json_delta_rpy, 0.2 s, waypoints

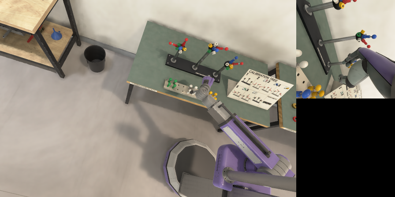R 552 391 938, 39 -59 -71, 92 25 30, 33, tips 15 23 122, 24 72 123, 7 72 123, -9 31 78, -18 33 70. Base. Camera -174 861 1960, 38 -7 -92, 31 -93 20

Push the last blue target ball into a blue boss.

{"arm": {"position": {"x": -17.1, "y": -10.0, "z": -42.9}, "rotation": {"roll": -5.7, "pitch": -0.3, "yaw": -7.2}, "thumb": {"thumb_x": -0.1, "thumb_y": 0.2, "thumb_z": 0.0}, "index": {"index_x": 0.0, "index_y": 0.1, "index_z": -0.7}, "middle": {"middle_x": 0.0, "middle_y": 0.2, "middle_z": 0.0}, "ring": {"ring_x": -0.3, "ring_y": 0.0, "ring_z": -0.3}, "little": {"little_x": 0.3, "little_y": 0.2, "little_z": 0.3}}}
